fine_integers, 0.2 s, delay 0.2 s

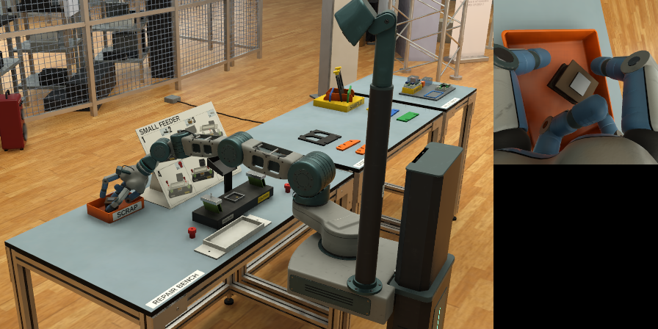R 901 47 37, 58 37 -73, 53 -85 -1, 77, tips 0 -54 156, 39 0 157, 0 42 161, 23 0 98. Base. Camera -512 1510 995, 47 -79 -38, -86 -51 0
90095,4714,3749,-26361,-7533,-10378,7729,0,-5434,15628,3906,0,15750,0,4196,16134,2341,0,9811,0,0,0

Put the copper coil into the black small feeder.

90102,4730,3592,-26365,-7531,-10358,7588,0,-4828,15750,3861,0,15790,0,4722,15835,2329,0,9812,-2,0,-4
